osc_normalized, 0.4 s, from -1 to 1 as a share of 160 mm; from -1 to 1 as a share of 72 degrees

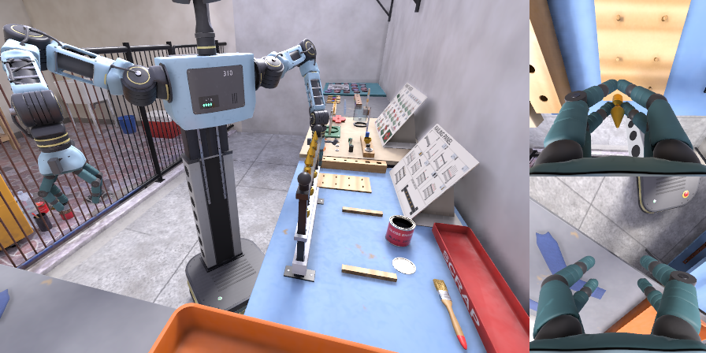R 271 -458 286, 0 0 -100, 18 98 0, 59, tips 19 -38 131, 19 37 131, -19 37 131, -19 -37 131. L 130 460 79, 0 0 -100, 68 -73 0, 0, tips 18 5 131, 19 -7 131, -19 -12 131, -19 12 131. Base. Camera 970 -341 618, -76 45 -47, 53 85 -3

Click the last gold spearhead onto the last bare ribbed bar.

[0.000, 0.000, 0.000, 0.000, 0.000, 0.000, -0.06, 0.000, 0.000, 0.000, 0.000, 0.000, 0.000, 0.000, 0.000, 0.000, 0.000, 0.000, 0.000, 0.089, -0.005, 0.374, 0.000, 0.000, 0.000, 1.00, 0.000, 0.000, 0.000, 0.000, 0.000, 0.000, 0.000, 0.000, 0.000, 0.000, 0.000, 0.000, 0.000, 0.000, 0.000]
